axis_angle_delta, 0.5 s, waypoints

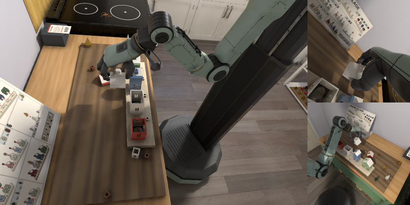R 570 -151 195, -7 -21 -97, 92 -39 1, 53, tips 19 18 149, 31 90 150, 8 90 150, -13 52 67. Base. Camera 765 324 695, -41 -47 -78, -86 49 15

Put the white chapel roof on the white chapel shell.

position: -5.4 6.5 -1.4; rotation: 0.10 0.98 0.20 0.7; gripper: 3.8; thumb: 0.0 1.1 -0.1; index: 0.0 -0.5 -0.1; middle: 0.0 -0.5 -0.1; ring: 0.0 0.0 0.0
